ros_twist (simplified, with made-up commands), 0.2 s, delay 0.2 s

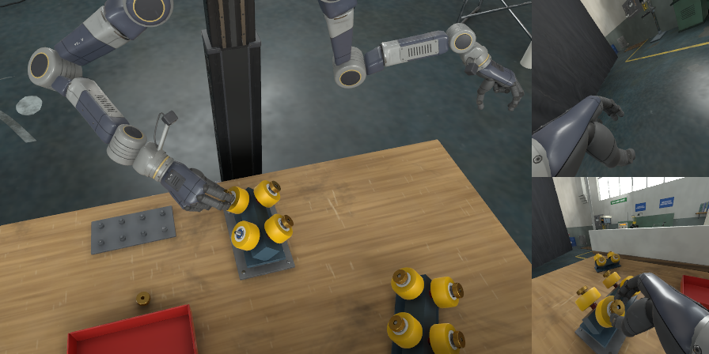R 423 -131 125, 0 71 -71, 94 23 24, 21, tips 16 29 124, 24 66 125, 6 65 125, -10 43 56, -22 42 51. L 266 698 80, 19 16 -97, -49 -84 -23, 62, tips 15 -8 124, 24 -85 125, 6 -85 125, -10 -40 67, -21 -39 59. Base. Camera 1009 -188 870, -63 16 -76, 26 97 0

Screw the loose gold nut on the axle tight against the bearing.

right_twist: {linear: {x: -0.002, y: 0.005, z: 0.005}, angular: {x: 0.02, y: 0.50, z: -0.47}}
right_gripper: {position: 0.007}
right_thumb: {thumb_x: 0.000, thumb_y: 0.000, thumb_z: 0.000}
right_index: {index_x: 0.000, index_y: 0.000, index_z: 0.000}
right_middle: {middle_x: 0.000, middle_y: 0.000, middle_z: 0.000}
right_ring: {ring_x: 0.000, ring_y: 0.000, ring_z: 0.000}
right_little: {little_x: 0.000, little_y: 0.000, little_z: 0.000}
left_twist: {linear: {x: 0.000, y: 0.000, z: 0.000}, angular: {x: 0.00, y: 0.00, z: 0.00}}
left_gripper: {position: 0.062}
left_thumb: {thumb_x: 0.000, thumb_y: 0.000, thumb_z: 0.000}
left_index: {index_x: 0.000, index_y: 0.000, index_z: 0.000}
left_middle: {middle_x: 0.000, middle_y: 0.000, middle_z: 0.000}
left_ring: {ring_x: 0.000, ring_y: 0.000, ring_z: 0.000}
left_little: {little_x: 0.000, little_y: 0.000, little_z: 0.000}
cmd_vel: {linear: {x: 0.000, y: 0.000}, angular: {z: 0.00}}
